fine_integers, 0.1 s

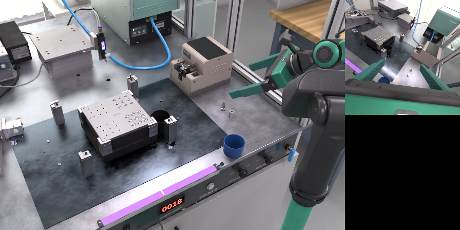R 663 345 241, 32 71 -63, 94 -32 12, 128. Camera -258 352 878, 74 17 -66, 23 -97 1
66278,34457,24099,-20056,-15248,-10557,12800

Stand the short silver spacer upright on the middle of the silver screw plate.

68822,35142,20337,-20861,-14481,-10765,12800
